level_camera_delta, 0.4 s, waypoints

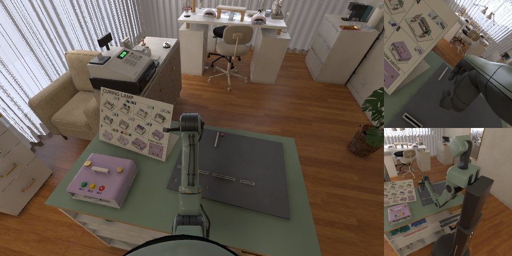R -9 688 592, 0 100 1, 12 -1 99, 17, tips 22 31 129, 23 81 130, 7 52 89, -13 49 80. Base. Camera 816, 0 72 70, 100 0 0

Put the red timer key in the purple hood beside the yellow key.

R634538590500507500499t500500500i500499500m500500500r500500500 B500500500
